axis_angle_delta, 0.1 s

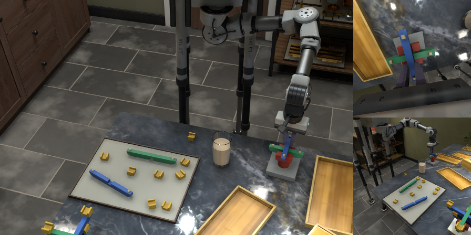R 677 261 128, 0 0 -100, -35 -94 0, 15. Base. Camera 1881 -45 1358, -73 -6 -68, -5 100 -4

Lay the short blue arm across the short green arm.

position: -0.1 0.0 -0.6; rotation: 0.00 0.00 1.00 0.5; gripper: 0.8
base: 0.0 0.0 0.0
